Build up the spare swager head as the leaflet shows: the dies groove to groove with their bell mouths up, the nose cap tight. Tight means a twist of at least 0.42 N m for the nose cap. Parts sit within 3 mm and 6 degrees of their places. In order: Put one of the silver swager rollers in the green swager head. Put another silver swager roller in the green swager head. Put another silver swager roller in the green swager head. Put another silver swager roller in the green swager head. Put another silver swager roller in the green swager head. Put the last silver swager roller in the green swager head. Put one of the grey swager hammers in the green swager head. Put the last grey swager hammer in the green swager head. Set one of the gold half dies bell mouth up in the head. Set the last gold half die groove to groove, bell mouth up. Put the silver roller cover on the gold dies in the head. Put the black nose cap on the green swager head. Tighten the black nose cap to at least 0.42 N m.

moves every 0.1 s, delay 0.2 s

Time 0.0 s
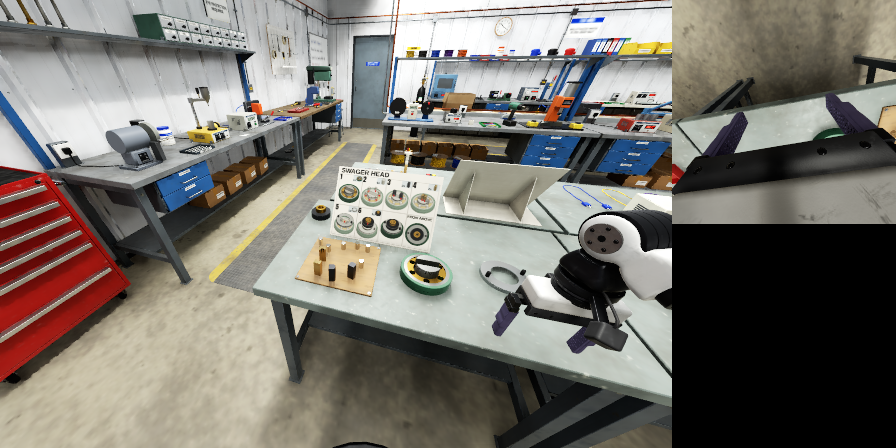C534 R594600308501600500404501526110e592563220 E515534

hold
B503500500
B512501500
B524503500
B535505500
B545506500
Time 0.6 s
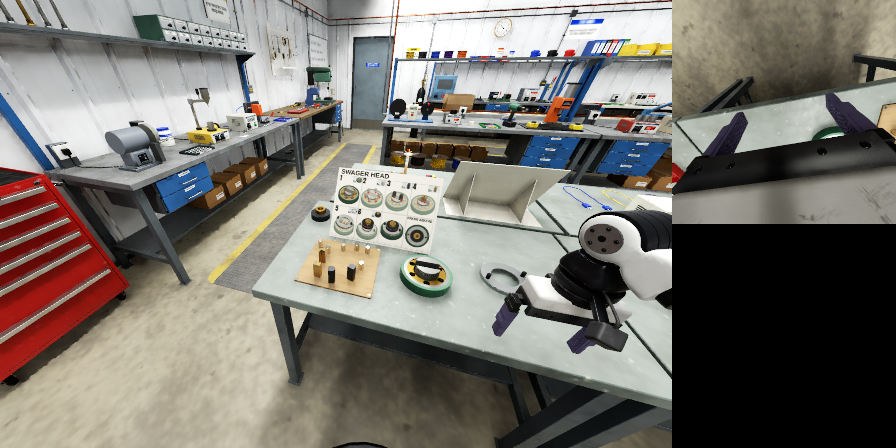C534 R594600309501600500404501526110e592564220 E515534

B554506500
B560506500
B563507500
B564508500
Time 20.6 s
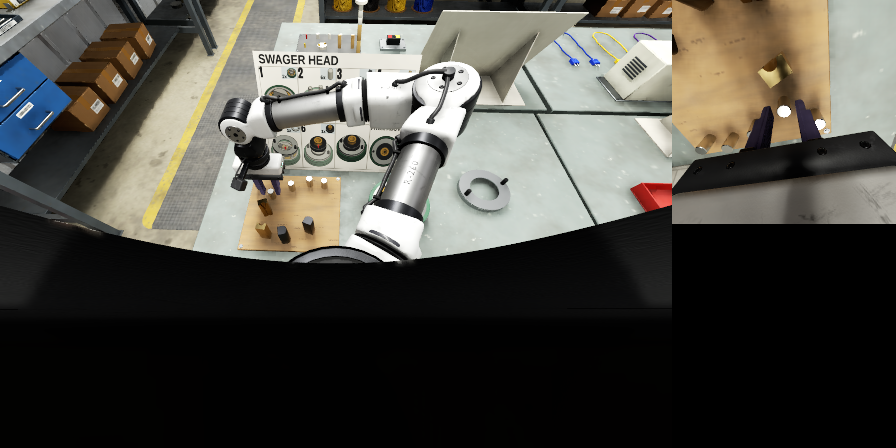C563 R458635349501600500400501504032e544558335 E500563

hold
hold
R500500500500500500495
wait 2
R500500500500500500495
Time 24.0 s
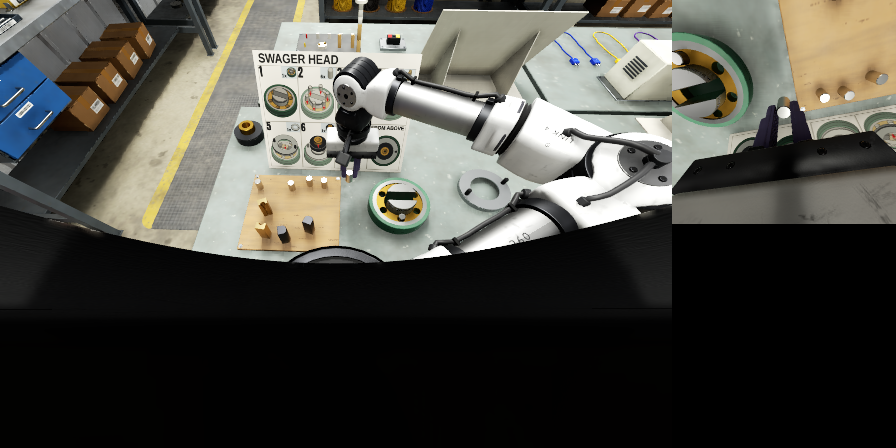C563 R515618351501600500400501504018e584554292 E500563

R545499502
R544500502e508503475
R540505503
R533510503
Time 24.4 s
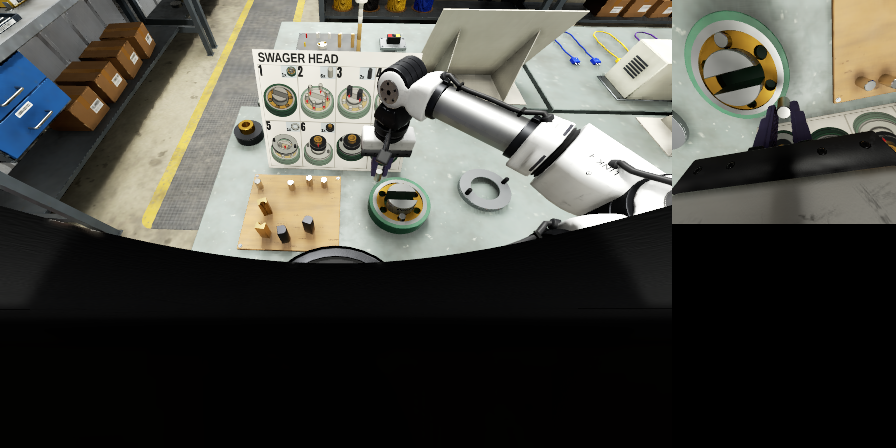C563 R535618352501600500400501504018e589556279 E500563

R520517502
R507520501e502508497
R500517500
R499510500
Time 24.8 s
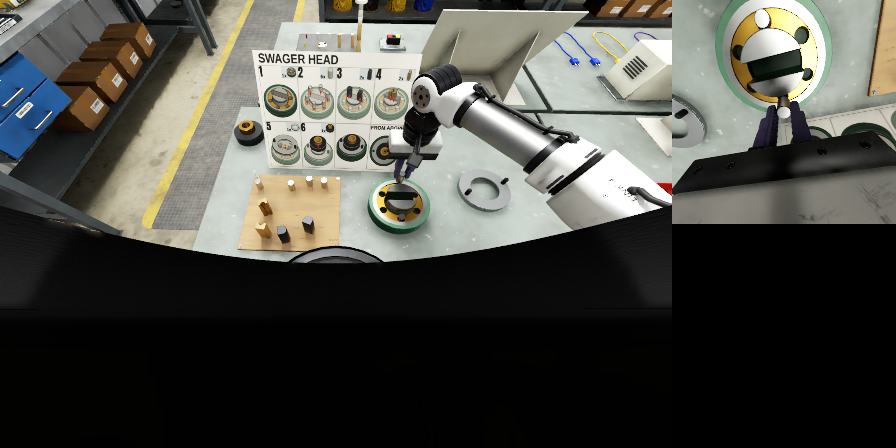C563 R549623353501600500400501504018e591560273 E500563

R499505500
hold
hold
hold
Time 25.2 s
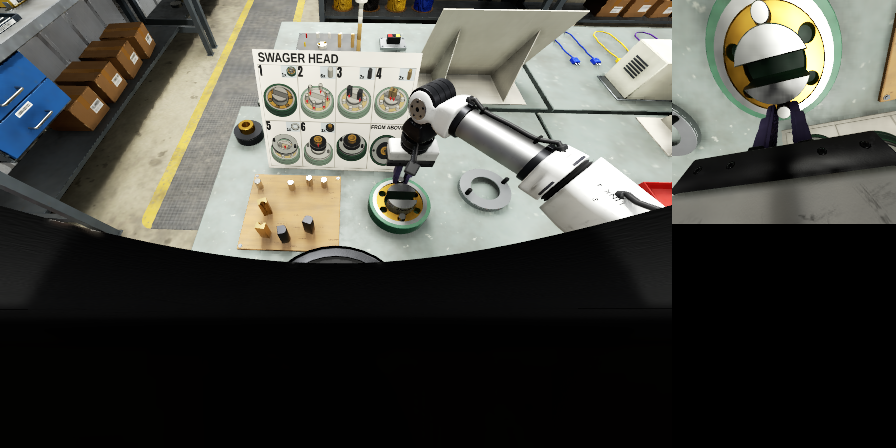C563 R549628353501600500400501504018e591561273 E500563

hold
R500500501
hold
R500502501
R501503500
R501505500
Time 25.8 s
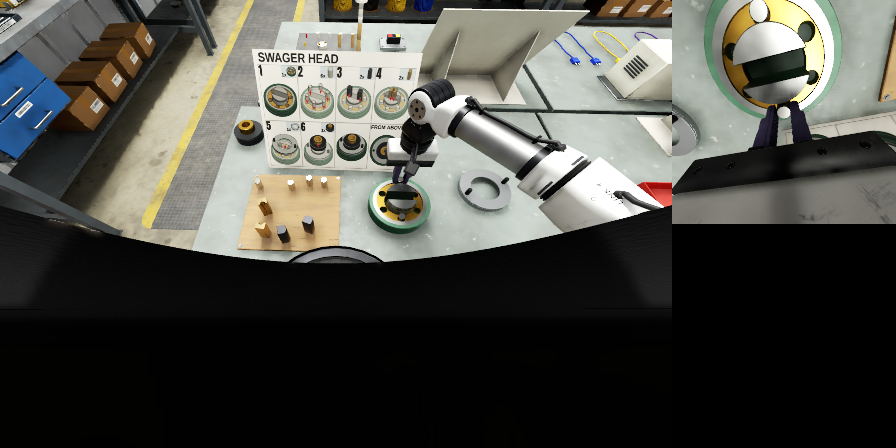C563 R549628353501600500400501504018e591561273 E500563

R500506500
R500507500
R500507500
R500506500
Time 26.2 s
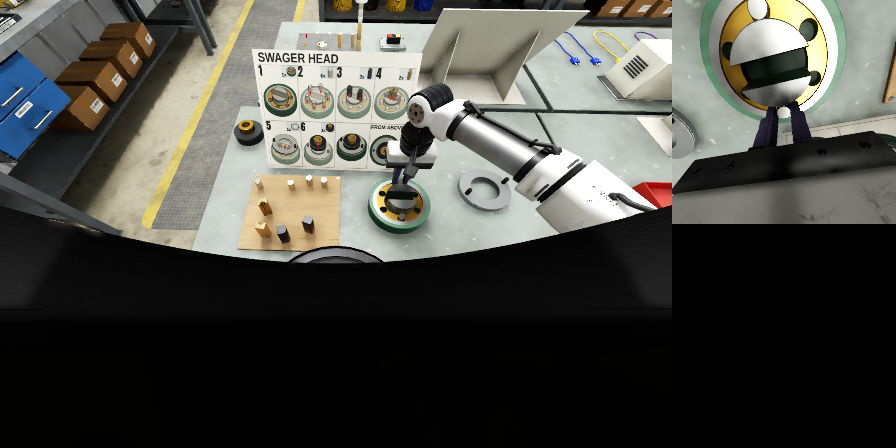C563 R549630353501600500400501504018e591563273 E500563

R500504500
hold
hold
hold
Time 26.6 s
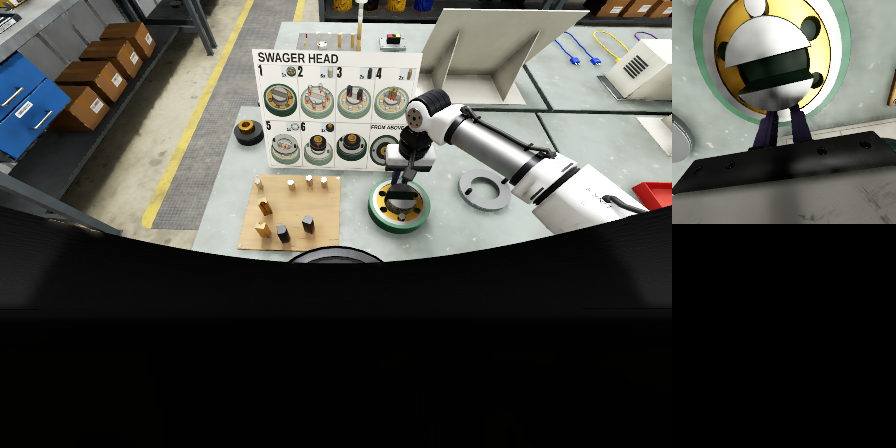C563 R549633353501600500400501504018e592564274 E500563

R500500500500500500515
R500500500500500500514
hold
hold
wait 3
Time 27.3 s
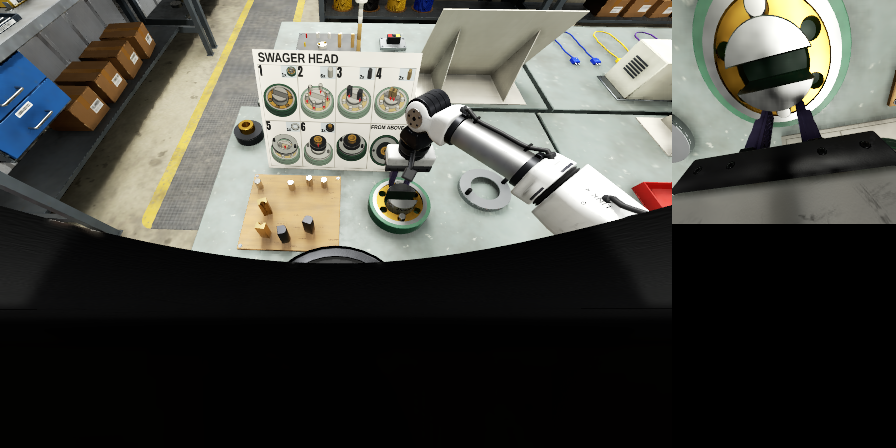C563 R549633353501600500400501504032e592564274 E500563

hold
R501494500
R501486500e500490498
R500475500
R497468500500498500500
R488475501500493500500
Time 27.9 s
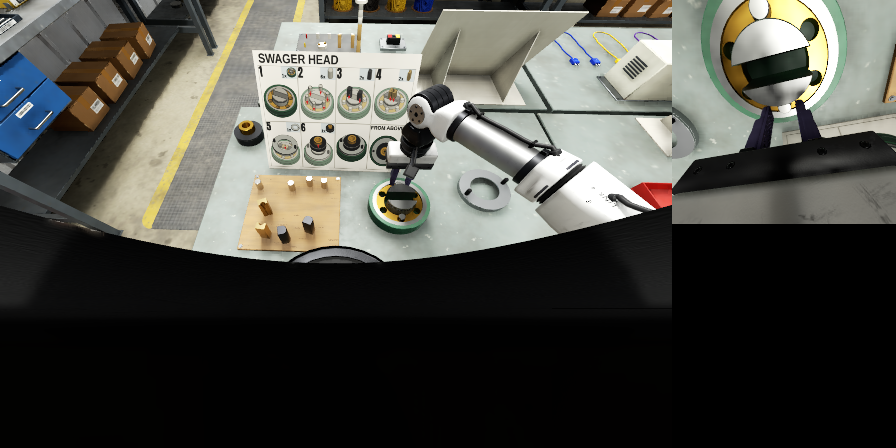C563 R549629353501600500400501504032e591563273 E500563

R480485502500489500500e496492510
R475494503500486500500
R473498503500485500500
R473500502500485500500
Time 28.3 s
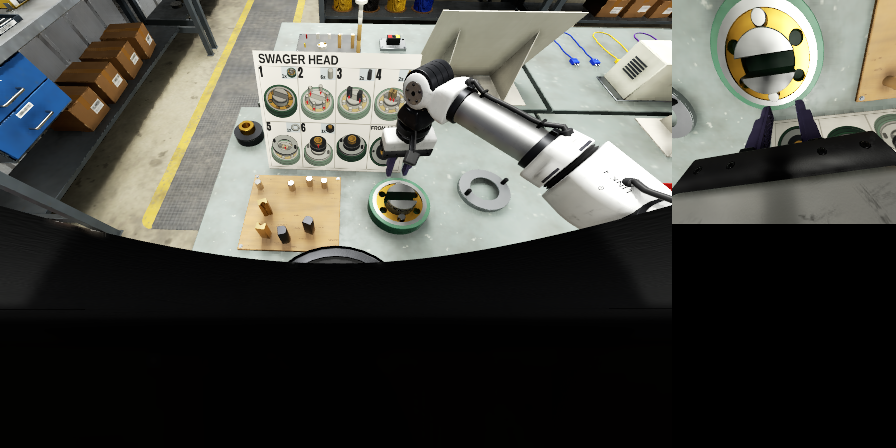C563 R543619354501600500400501492032e590558275 E500563

R474500502500486500500e495499518
R474500503500486501500
R474500503500485501500
R474501502500485500500
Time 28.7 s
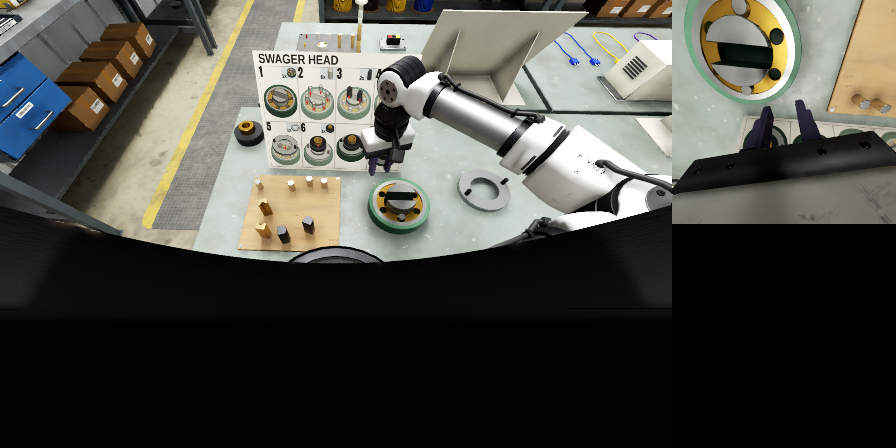C563 R531620355501600501405502470032e588559283 E500563

R474501503500485500500e491498520
R473501503500485500500
R474501502500485500500
R474500501500485500500
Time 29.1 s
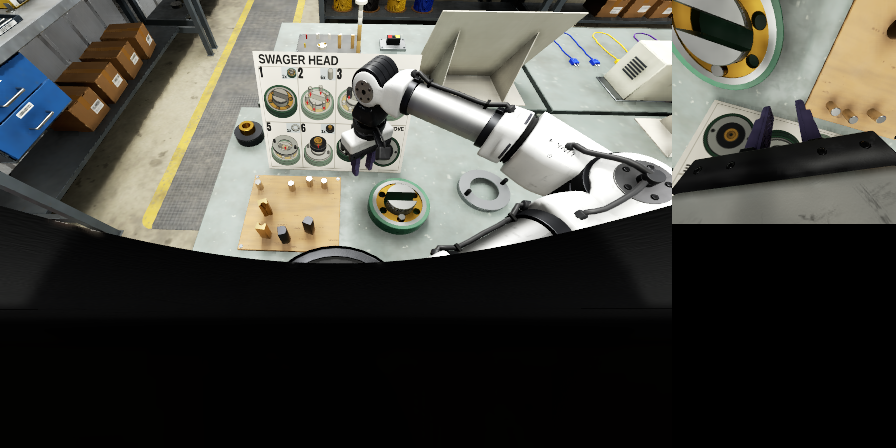C563 R520620356501600501414501449032e585559291 E500563

R474500501500486500500
R473500501500486500500
R473501502500485500500e487499520
R474501502500485501500
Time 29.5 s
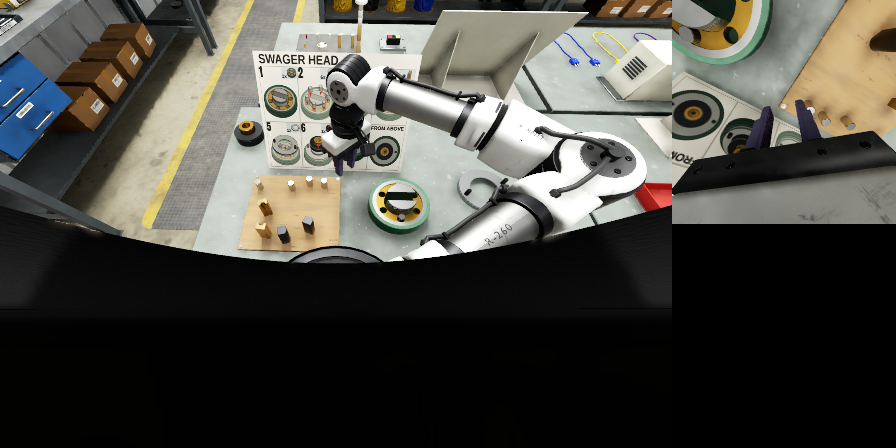C563 R508620357501600501427502432032e581559300 E500563

R477504502500486501500
R482515502500490500500
R488527501500494500500
R494530500500497500500e497513507
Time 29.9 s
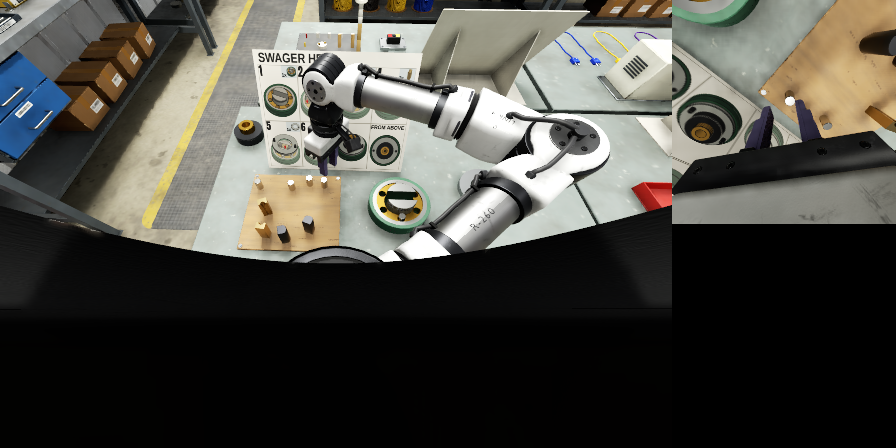C563 R497621358500600501443501418032e575559309 E500563

R497526499
R499518500
R500511500
hold
